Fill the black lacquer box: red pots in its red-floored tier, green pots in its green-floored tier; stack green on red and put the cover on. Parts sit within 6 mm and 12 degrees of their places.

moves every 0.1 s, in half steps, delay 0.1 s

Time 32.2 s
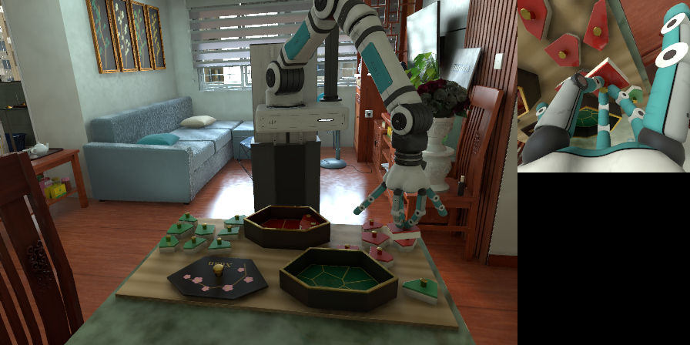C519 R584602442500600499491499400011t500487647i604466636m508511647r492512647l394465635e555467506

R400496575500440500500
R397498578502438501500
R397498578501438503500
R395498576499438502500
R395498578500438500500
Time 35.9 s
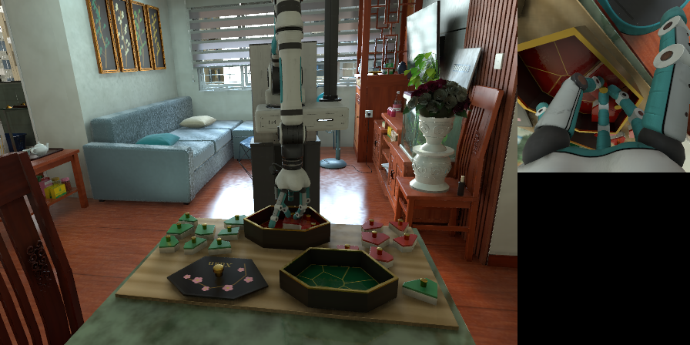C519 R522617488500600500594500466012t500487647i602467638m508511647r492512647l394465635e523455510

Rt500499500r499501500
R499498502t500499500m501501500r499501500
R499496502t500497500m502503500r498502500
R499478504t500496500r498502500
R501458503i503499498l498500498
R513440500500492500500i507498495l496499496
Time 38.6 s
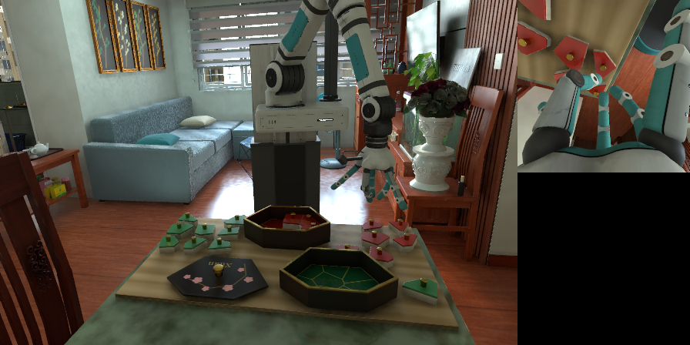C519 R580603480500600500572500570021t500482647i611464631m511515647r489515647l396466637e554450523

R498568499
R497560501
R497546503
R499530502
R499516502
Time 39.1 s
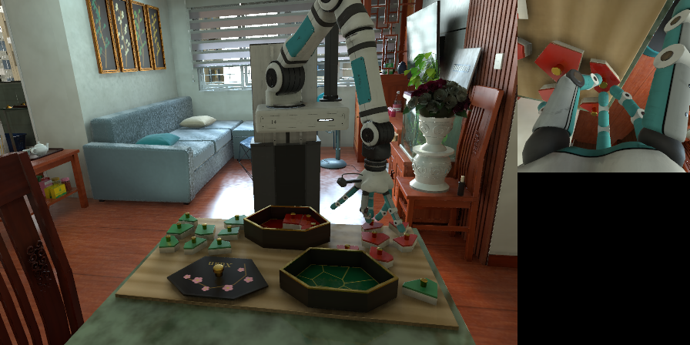C519 R580619480500600501572500570021t500482647i611464631m511515647r489515647l396466637e559461513

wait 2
R497498501
hold
Rt500502500m499498500r502498500l491497492
Rt500505500m497496500r504495500
R499500502t500505500m497496500
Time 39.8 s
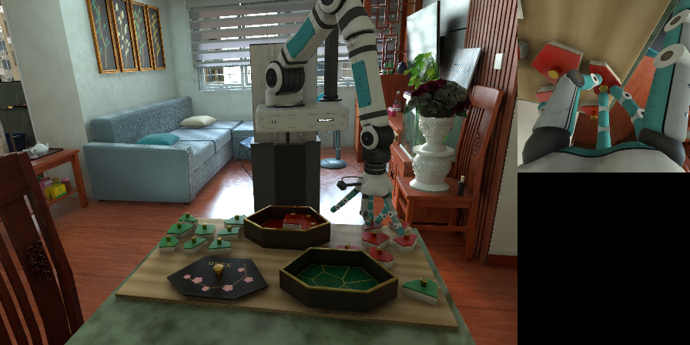C519 R580620479500600500572500570020t500482647i611464631m511515647r489514647l395466636e560463512

Rt500506500m497496500r504495499
Rt500501500m497495500r504494499
Rt500502499m499499499r502498499
Rt500505497i500500499m498497497r503496497l500500499
Ri498501502m498498497l502501502
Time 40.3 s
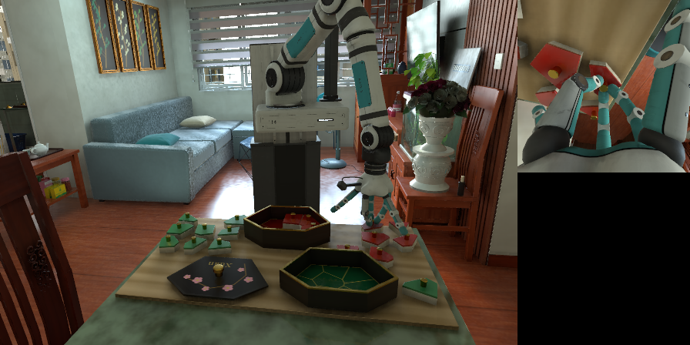C519 R580620479500600500572500570011t500486648i611464631m508510648r492510648l389464631e560463512

R497496501i497501502l503501502
R497490501i498501501r502497498l502501501
R497482501
R499472502
R499450504500498500500
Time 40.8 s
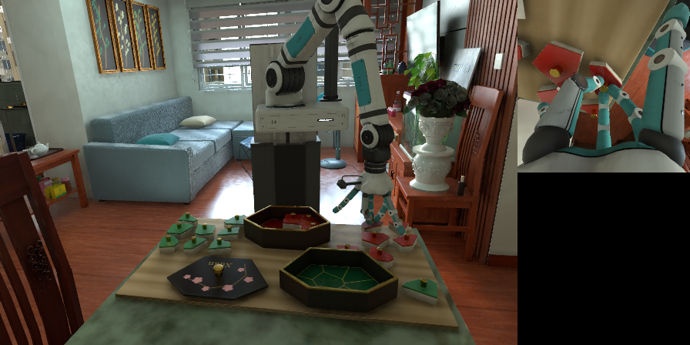C519 R580619479500600500572500570010t500487647i604466637m508511646r493510647l396466637e560462513

R496432501
R482434498500504500500i503499497l497499497
R462448493500508500500
R435466486500512500500
R412484480500518500500
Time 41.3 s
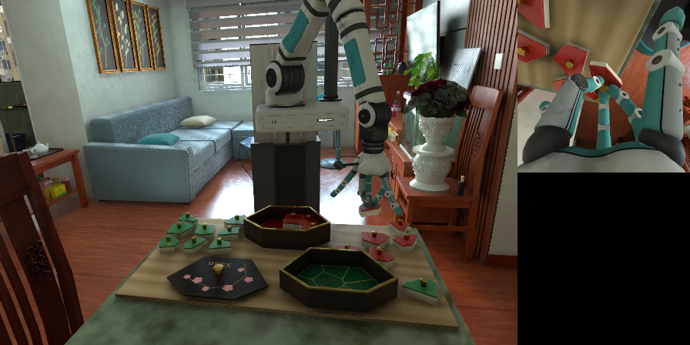C519 R576604479500600500573500568011t500487647i602467638m508511646r493510647l398467638e552451521

R390494475500524500500
R379498471500526500500
R373498471499526502500
R373498471499526502500
R385498473499524502500
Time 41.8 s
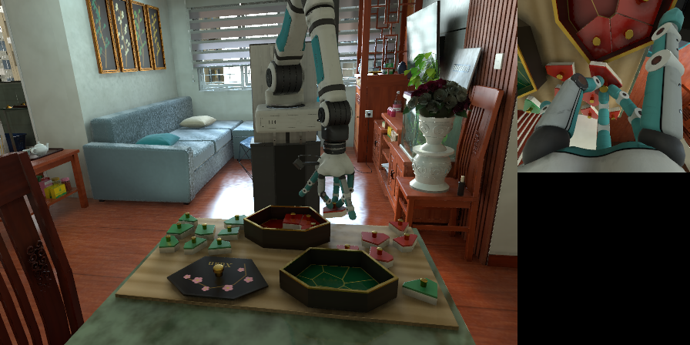C519 R546602471501600500586499551010t500487647i602467639m508511646r493510647l398467639e536449517

R402498479499520502500
R429498484499514502500
R453498490499510502500
R474500495499506502500
R488500498
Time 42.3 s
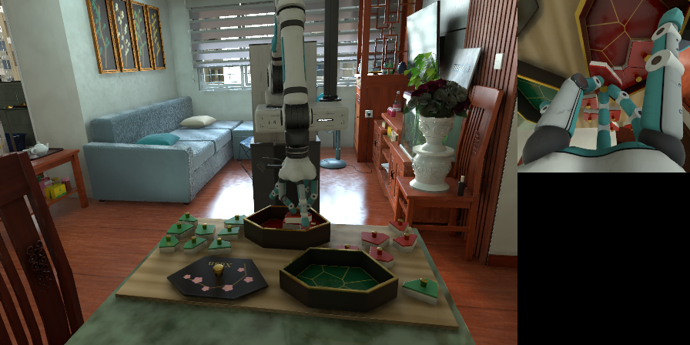C519 R523602465500600500594500535010t500487647i602467639m508511646r493510647l398467639e523450515

R494498500
hold
hold
hold
hold
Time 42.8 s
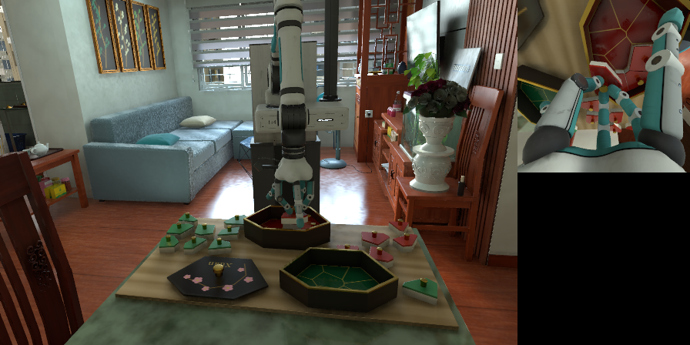C519 R521602465500600500594500534010t500487647i602467639m508511646r493510647l398467639e523450515

R498504499500504500500
R499514497500506500500
R498524499500506500500
R497530501
R497536501
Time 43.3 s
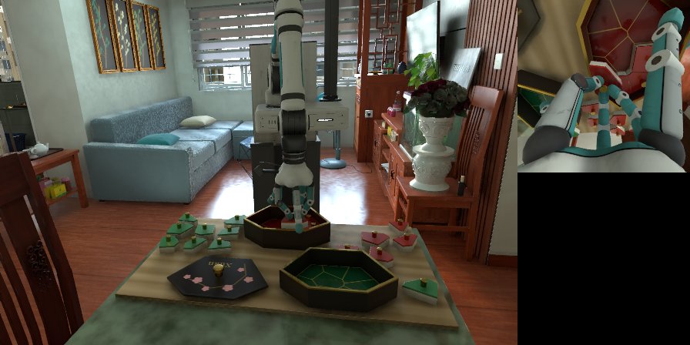C519 R521606464500600500595500531010t500487647i602467639m508511646r493510647l398467639e523452512

R499538502
R504530501
R509520499
R507514498
R504512499
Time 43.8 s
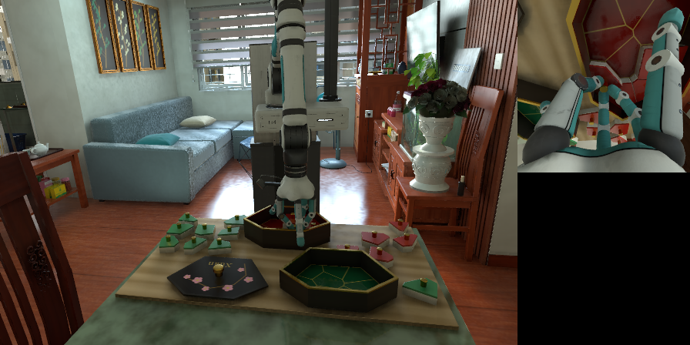C519 R522615464500600500595500531010t500487647i602467639m508511646r493510647l398467639e523459506

R502508501
R499506502
Rm498499499r501496498
hold
hold
R499498502501502498500t500502499i503499498m499499500r500498499l497499498
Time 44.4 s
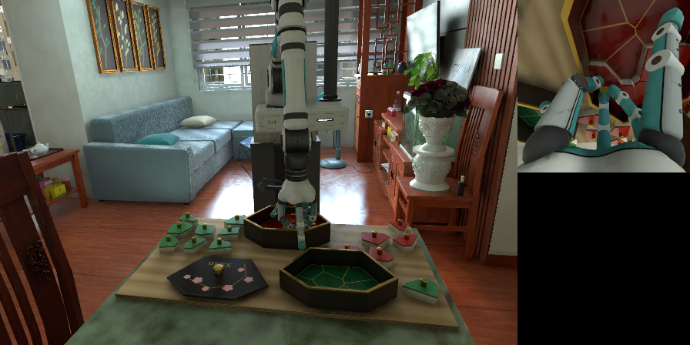C519 R523617464500600500595500531010t500487647i602467639m508511647r493510647l398467639e523460504

Rt500499500i501500500m500499500r501500500l499500500
Rm501500500r500501500
Rm501501500r499501500
R497498501t500499500i499500501l501500501
Ri500500501m501502500r498502500l500500501
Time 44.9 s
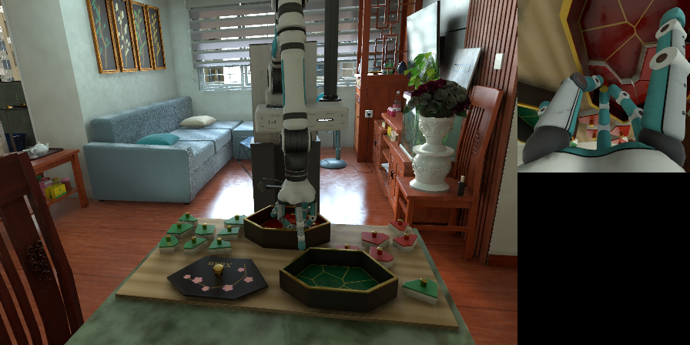C519 R523617464501600500595499530012t500485647i602467638m509511647r493511647l398467638e523460504

R499496502t500497500m501502500r497503500
R499478502
R500458500t500499500r496503501
R510440497499510502500i504498497l496498497
R522434493500522500500i508497493m499500500r499500500l494498495
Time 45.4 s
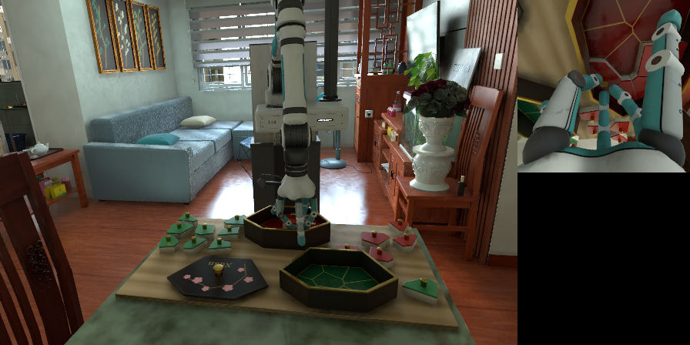C519 R523612463500600500595500530018t500483647i600468640m510513647r491514647l400468640e523457507

R540444482500538500500l495498496
R555462470500554500500t500500499i507498494r501499499l496499496
R569480465500568500500i507498494l490497492
R577492461501576498500i505498496
R581498461501580498500i504498496
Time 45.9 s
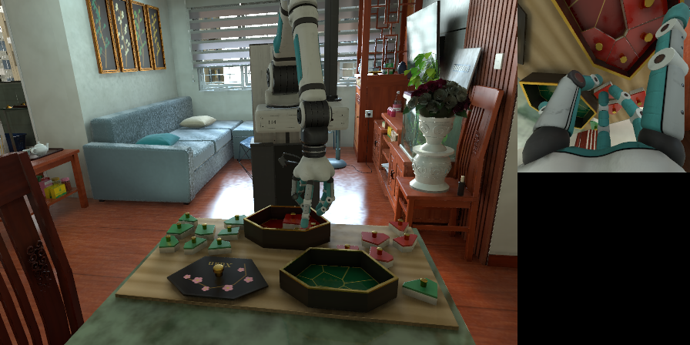C519 R536600457499600500599501488018t500483646i606466636m510514647r490514647l396466637e530452513

R584498459500582500500i504499497l496499496
R584498459498584499500i504499496l497499497
R582498459499584497500l497499497
R574498462499576497500i504499497l498499498
R566498468501566498500l496499496
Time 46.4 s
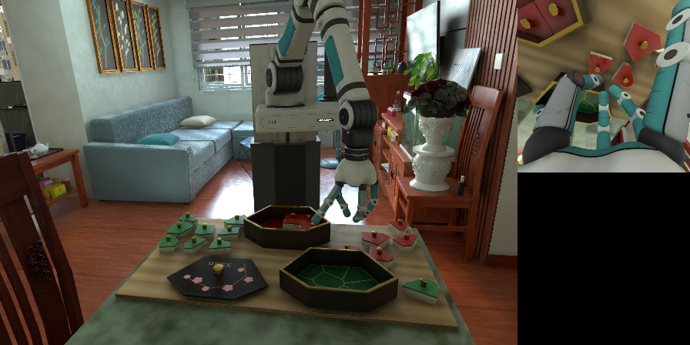C519 R559600445500600500561500421018t500483646i610464631m510514647r490513646l390464632e542458508

R550498477501550498500l497499497
R533498484498534499500
R518498491498520499500
R507498498498510499500
hold
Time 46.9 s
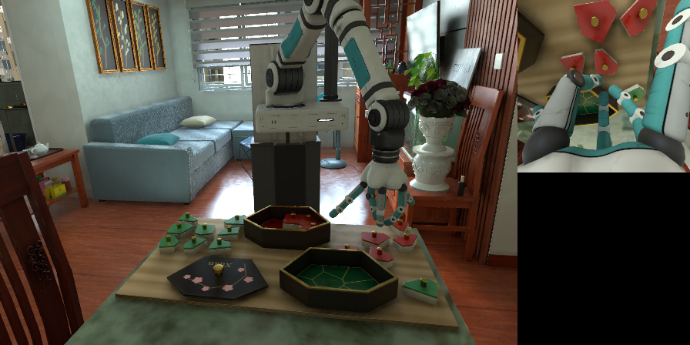C519 R572600439500600500523500403017t500483646i612464630m510514647r490513646l389464631e548463506

R500496500
R500498500501500498500
hold
hold
hold
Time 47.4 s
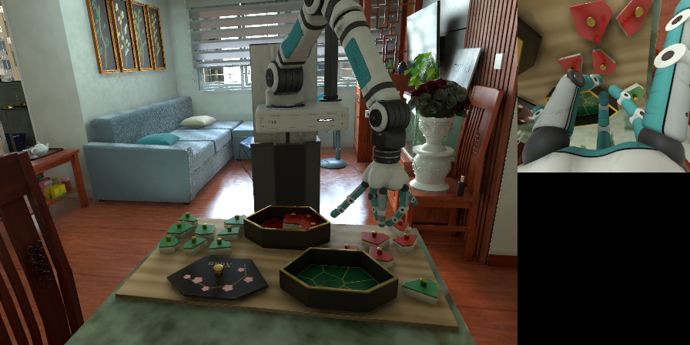C519 R573600439500600500521500402017t500483646i612464631m510514647r490513646l389464631e548464506

R497518503500502500500t500498500m501501499r499501500
R497540503
R497560503500502500500m501501500
R499566502
R499560502
